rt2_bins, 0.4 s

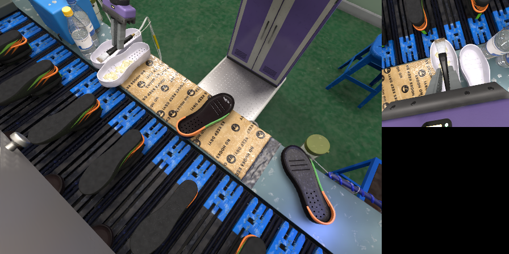R 679 -298 128, 39 -1 -92, -2 -100 0, 18. Camera 982 272 684, -35 -24 -91, -63 77 4

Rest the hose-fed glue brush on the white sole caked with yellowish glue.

0 133 127 85 128 130 135 255
